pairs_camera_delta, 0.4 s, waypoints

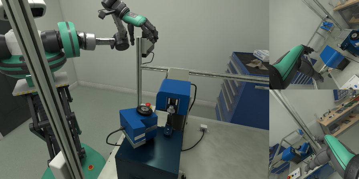R -403 -85 398, 75 15 64, 51 48 -71, 96, tips 15 -12 123, 21 106 124, 4 106 125, -13 107 122, -28 104 102. L 37 -221 691, 34 75 56, -80 -8 59, 96, tips 15 12 123, 21 -106 124, 4 -106 125, -13 -107 122, -28 -104 102. Camera 1491, -2 -87 -50

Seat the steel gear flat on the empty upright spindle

R: position x=+0 y=+1 z=+0 | L: position x=-21 y=+143 z=+66 rotation rx=+1.4 ry=-1.3 rz=+2.0
